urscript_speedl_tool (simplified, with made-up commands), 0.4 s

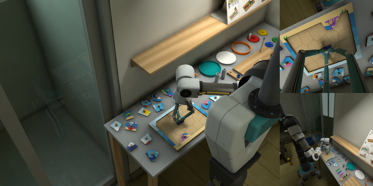R 152 1228 962, -2 100 0, -98 -2 22, 7, tips 0 -10 199, 9 5 199, -8 5 199. Base. Camera 1262, -3 73 68, 100 4 0

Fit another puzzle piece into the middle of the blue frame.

speedl(in_tool([-0.001, -0.002, 0.002, 0.00, 0.00, 0.00]), a=5)
rq_move(240)
set_thumb([0.000, -0.028, 0.008])
set_index([0.036, 0.023, 0.014])
set_middle([-0.036, 0.020, 0.015])
set_base([0.000, 0.000, 0.000])
